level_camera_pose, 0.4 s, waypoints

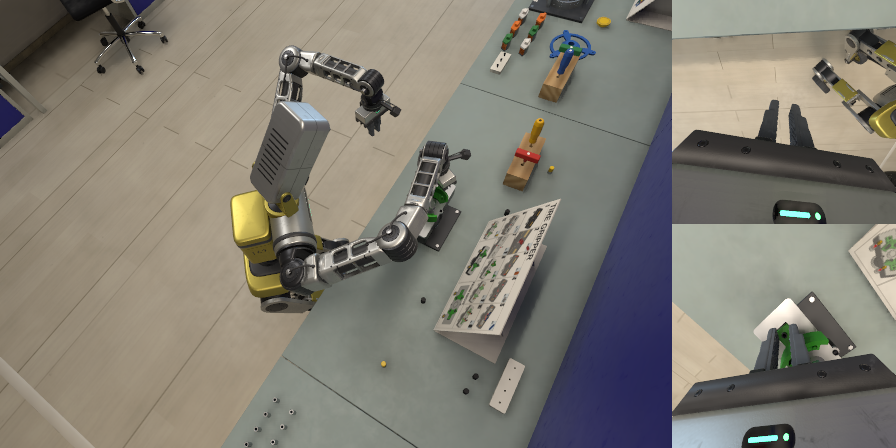R 186 1185 751, 19 98 11, 46 1 -89, 16. L -20 1119 944, -1 100 0, -75 0 -66, 16. Base. Camera 1316, -12 88 47, 99 13 0
R547796438519598511546501411016 L495780486499600500425500434016 B500500500

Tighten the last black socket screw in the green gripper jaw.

R546789438510599505546500411016
